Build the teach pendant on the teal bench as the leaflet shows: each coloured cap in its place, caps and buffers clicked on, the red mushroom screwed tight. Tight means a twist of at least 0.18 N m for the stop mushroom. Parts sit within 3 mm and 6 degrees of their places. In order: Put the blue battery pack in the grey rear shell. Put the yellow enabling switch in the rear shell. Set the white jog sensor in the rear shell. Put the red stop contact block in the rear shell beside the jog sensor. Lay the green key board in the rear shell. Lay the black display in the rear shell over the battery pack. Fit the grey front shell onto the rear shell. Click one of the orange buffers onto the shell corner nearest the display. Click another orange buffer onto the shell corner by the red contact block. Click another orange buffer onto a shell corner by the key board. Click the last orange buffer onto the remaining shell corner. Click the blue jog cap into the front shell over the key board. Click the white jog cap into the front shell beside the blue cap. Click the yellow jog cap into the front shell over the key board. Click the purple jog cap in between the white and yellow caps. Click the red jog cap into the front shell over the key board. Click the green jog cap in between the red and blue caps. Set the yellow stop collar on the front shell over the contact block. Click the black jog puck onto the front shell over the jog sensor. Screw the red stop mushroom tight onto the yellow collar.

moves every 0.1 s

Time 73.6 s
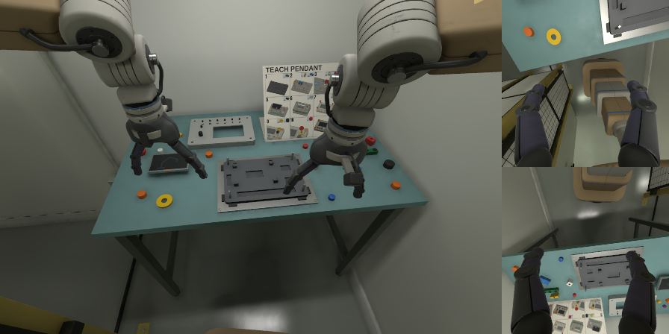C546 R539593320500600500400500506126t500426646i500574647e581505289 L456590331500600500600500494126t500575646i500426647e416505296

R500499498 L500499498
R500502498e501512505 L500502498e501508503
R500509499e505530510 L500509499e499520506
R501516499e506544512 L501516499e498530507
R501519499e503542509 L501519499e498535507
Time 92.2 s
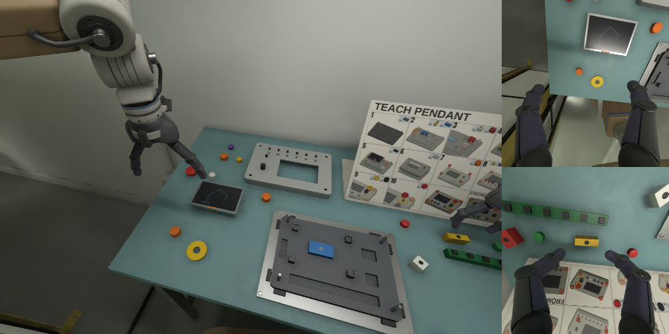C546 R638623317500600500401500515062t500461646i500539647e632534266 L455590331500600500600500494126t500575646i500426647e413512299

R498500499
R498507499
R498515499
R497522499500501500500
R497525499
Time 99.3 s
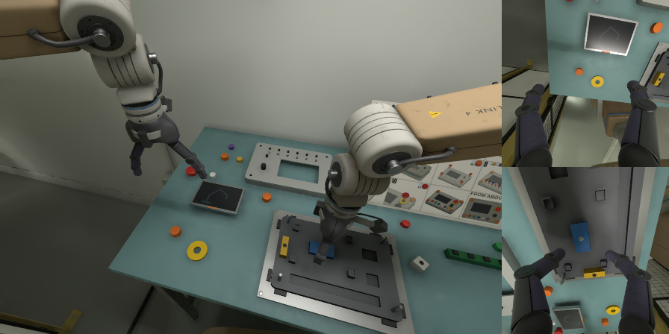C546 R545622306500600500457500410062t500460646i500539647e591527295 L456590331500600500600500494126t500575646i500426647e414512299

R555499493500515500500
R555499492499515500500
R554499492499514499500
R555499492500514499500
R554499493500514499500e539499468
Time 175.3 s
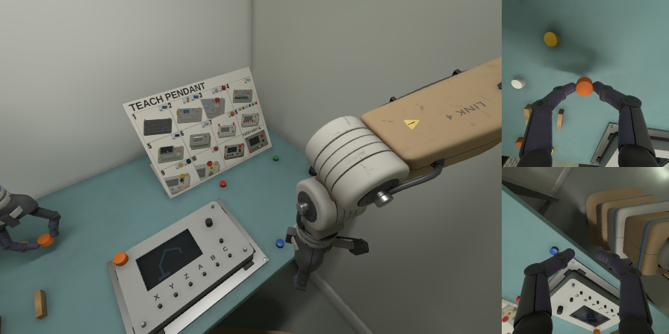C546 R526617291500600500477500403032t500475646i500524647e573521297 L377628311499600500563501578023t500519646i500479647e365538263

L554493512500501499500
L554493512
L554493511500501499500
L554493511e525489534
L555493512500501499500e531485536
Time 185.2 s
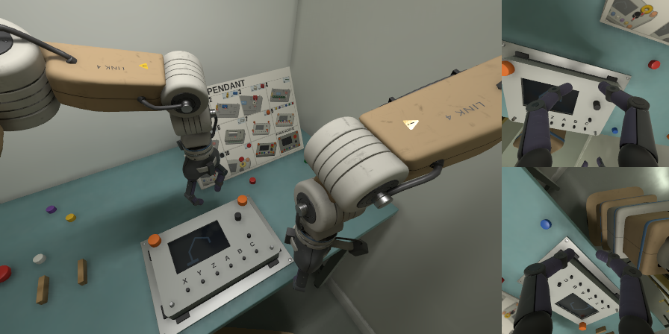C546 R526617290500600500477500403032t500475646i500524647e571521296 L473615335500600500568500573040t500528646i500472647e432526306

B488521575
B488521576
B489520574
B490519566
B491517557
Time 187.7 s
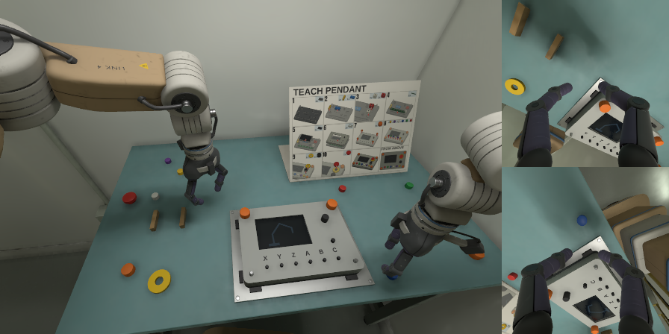C546 R579620298499600500449499414040t500471646i500528647e621524277 L473615335500600500568500573040t500528646i500472647e432526306

R552501506501509499500e528506470
R552501506500508499500
R550501505500508499500
R550502505500509499500
R551501506501509499500
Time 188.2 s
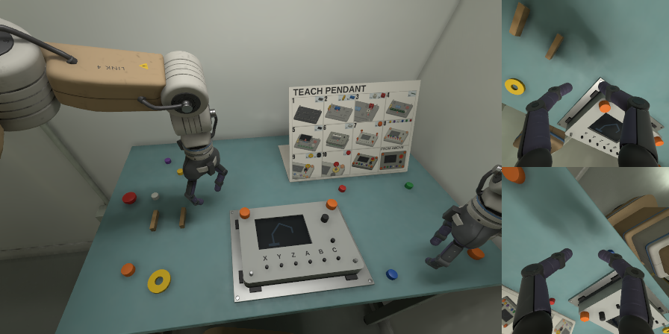C546 R606622301499600499436499424040t500471646i500528647e634528262 L473615335500600500568500573040t500528646i500472647e432526306

R552501507501509499500
R551501506500509499500
R550501506500509499500
R549501506501508499500
R546501505501508499500
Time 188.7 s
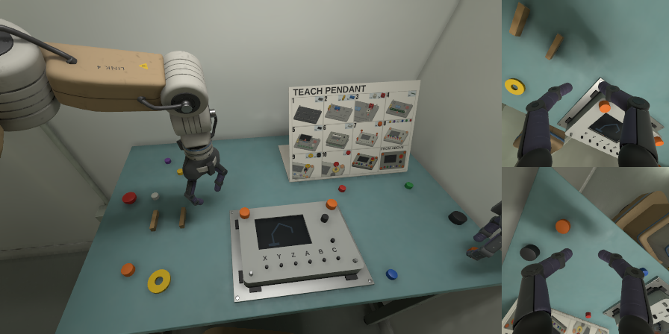C546 R634624305499600500424499435040t500471646i500528647e637532256 L473615335500600500568500573040t500528646i500472647e432526306

R536500504501506498500
R524499504500504498500
R511499502
hold
R499498499501500499500
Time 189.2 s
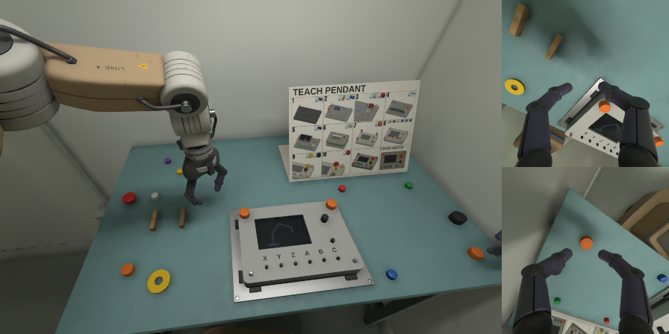C546 R646624307500600500420499440040t500471646i500528647e636533258 L473615335500600500568500573040t500528646i500472647e432526306

hold
hold
hold
hold
R497498499
R496497499
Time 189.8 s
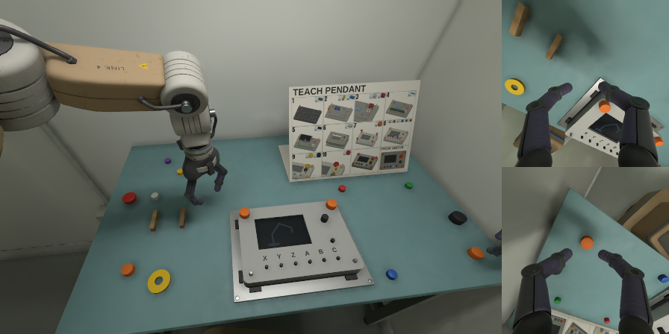C546 R646624307500600500420500440040t500471646i500528647e636533258 L473615335500600500568500573040t500528646i500472647e432526306

R496497499
R497498499
hold
hold
R499506499
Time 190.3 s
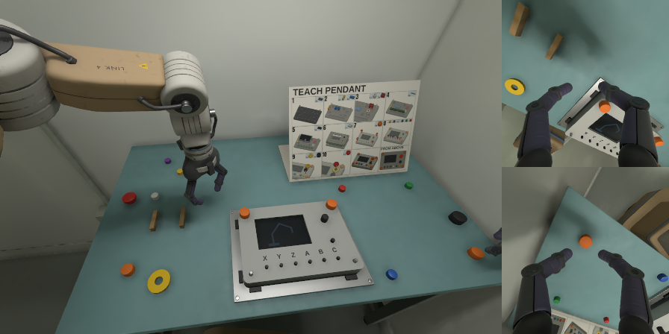C546 R645624307500600500420500440040t500471646i500528647e636532258 L473615335500600500568500573040t500528646i500472647e432526306

R498515499e499513506
R498522499e498517507
R498525498
R498521498
R498514499
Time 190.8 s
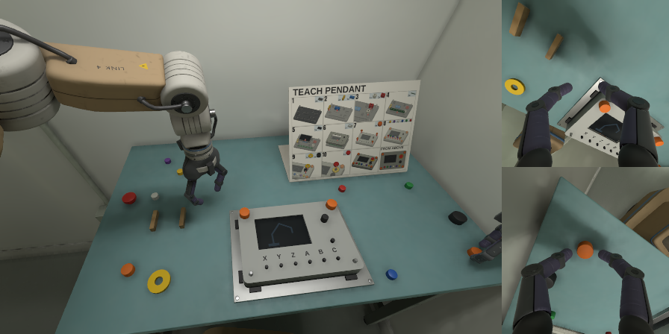C546 R645636307500600500420500440040t500471646i500528647e635539260 L473615335500600500568500573040t500528646i500472647e432526306

R499507499
R499501499
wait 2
Rt500505500i500494500
R499498498
Rt500505500i500494500
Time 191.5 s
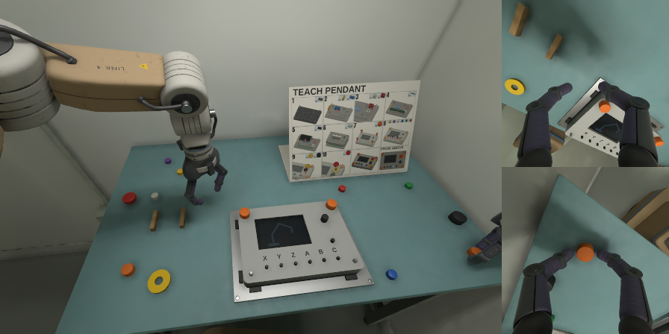C546 R645638307500600500420500440033t500475646i500524647e635540260 L473615335500600500568500573040t500528646i500472647e432526306

Rt500505500i500494500
Rt500505500i500494500
Rt500505500i500494500
Rt500502499i500496498
Rt500503499i500494498
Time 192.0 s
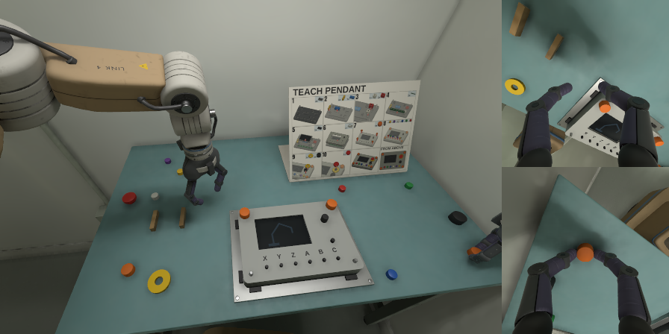C546 R645638307500600500420500440024t500479646i500520647e635540260 L473615335500600500568500573040t500528646i500472647e432526306

R498494499
R496486498t500505499i500494498
R487481497
R471480496
R459483495
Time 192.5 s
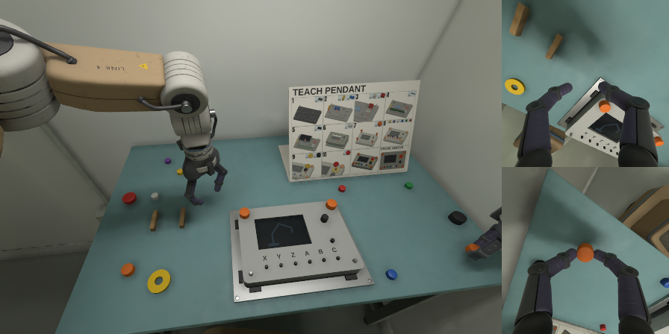C546 R637631306500600501420501440023t500479646i500519647e637537257 L473615335500600500568500573040t500528646i500472647e431526306

R453487494
R449490494
R447490494
R448490494
R448491493e490493519
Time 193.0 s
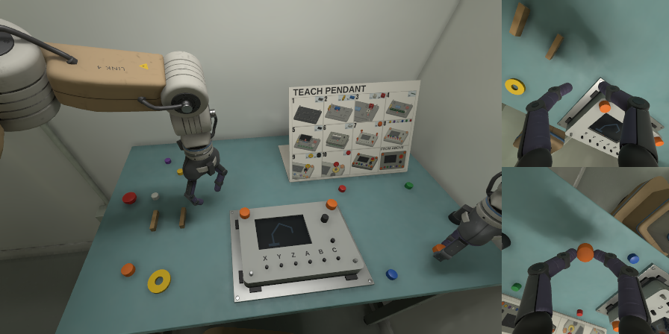C546 R611626304501600501420501440023t500479646i500519647e636536260 L473615335500600500568500573040t500528646i500472647e432526306

R447491493e485492524
R448491494e483492526
R447490494e478488529
R448490494e475486530
R449490493e471488530
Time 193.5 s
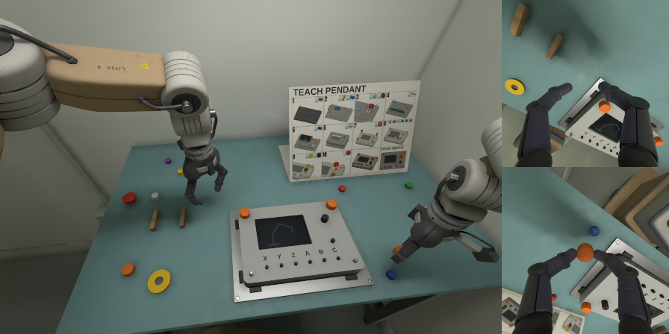C546 R584622301501600501420501440023t500479646i500519647e626530273 L473615335500600500568500573040t500528646i500472647e432526306

R449491493
R450492494
R454495495
R465500495e472494519
R479504496e480496512
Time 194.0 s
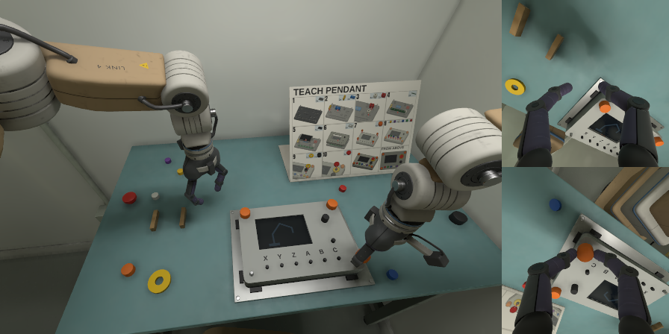C546 R562620298501600500420501440023t500479646i500519647e609526287 L474615335500600500568500573040t500528646i500472647e432526306

R492504498e492499505
R498502499e499501501
hold
R500499499
hold
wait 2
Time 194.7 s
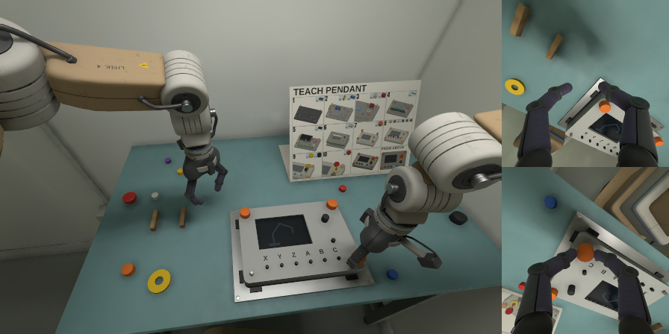C546 R561621298500600500420500440024t500479646i500520647e607526288 L473615335500600500568500573040t500528646i500472647e432526306

R501499499
hold
hold
hold
R500501499t500507497i500489497
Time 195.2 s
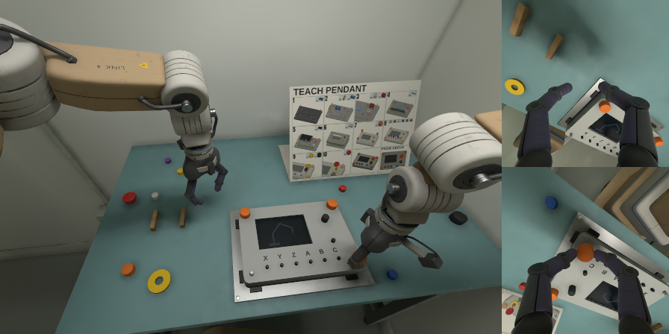C546 R562621298500600500420500440023t500479646i500520647e607526288 L473615335500600500568500573040t500528646i500472647e432526306

R501504499t500511496i500484495
R501506499t500512496i500482494
R500507499
R499507499
R499506499
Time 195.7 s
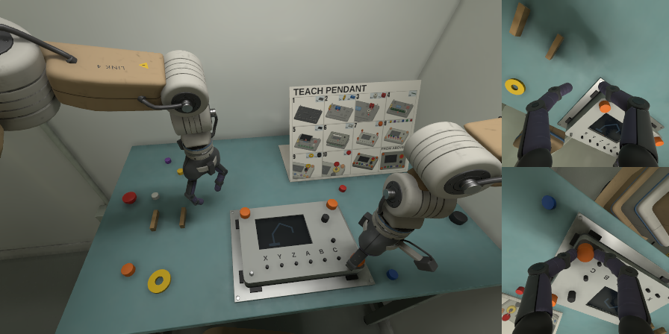C546 R562626298500600500420500440022t500480646i500519647e607529289 L473615335500600500568500573040t500528646i500472647e432526306

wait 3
R500499499t500509497i500487496
R500498499t500503499i500495499
Rt500499500i500501500
R500497499t500497500i500503500
R500491499t500495500i500504500
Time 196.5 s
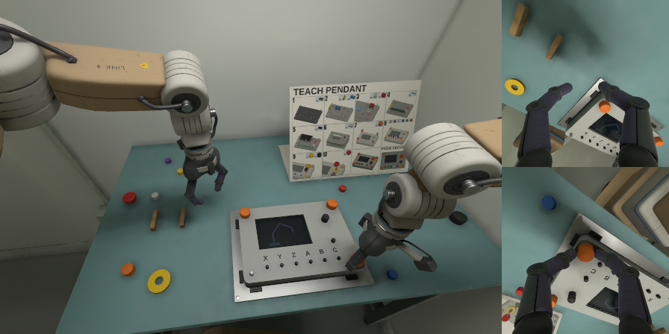C546 R562625298500600500420500440027t500478646i500522647e607529289 L473615335500600500568500573040t500528646i500472647e432526306

R502485501t500491500i500508499
R509487507t500494500
R515494511i500504499
R513502509i500501500
R506507504
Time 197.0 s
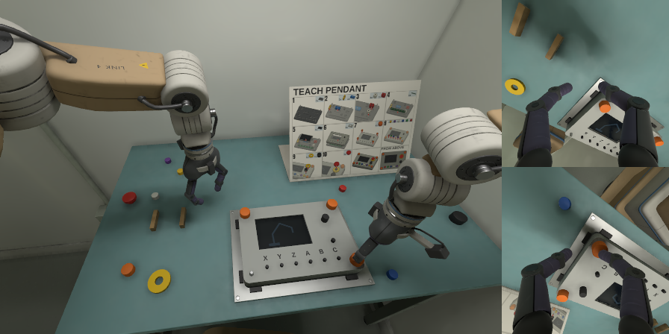C546 R567623302500600500420500440041t500471646i500528646e611527286 L473615335500600500568500573040t500528646i500472647e432526306

R501510501
R500511500
R501511500
R501508500
R501500500i500501504
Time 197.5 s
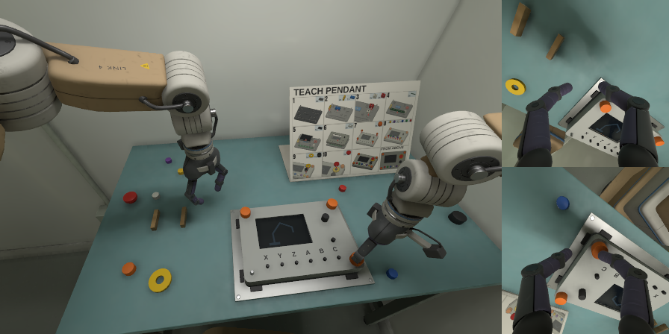C546 R567624303499600499420498440040t500471646i500527644e612529286 L474615336500600500568500573040t500528646i500472647e433526307

R498492498i500501505
R490493492i500501504e490492505
R483498485i500500501
R486507487i500499499
R493513494
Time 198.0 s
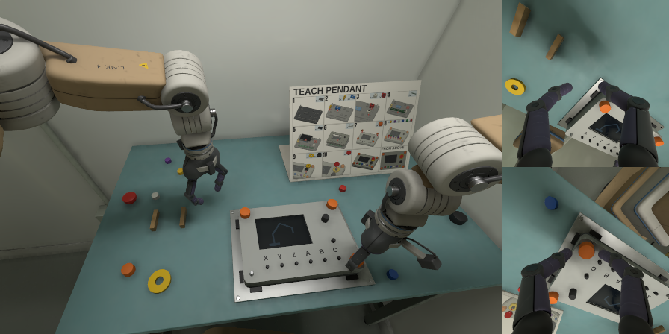C546 R562624298500600500420500440040t500471646i500528648e608527288 L474615335500600500568500573040t500528646i500472647e432526306

R498510498
hold
hold
R499499499
Rt500505500i500494500
hold
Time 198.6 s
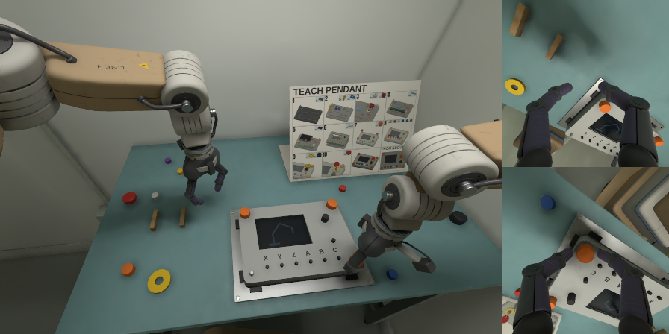C546 R562626298500600500420500440035t500474646i500525647e607529289 L473615335500600500568500573040t500528646i500472647e432526306

Rt500505500i500494500
Rt500505500i500494500
Rt500505500i500494500
Rt500505500i500499499
Rt500502499i500496498
Rt500505498i500489496
Rt500509496i500483494
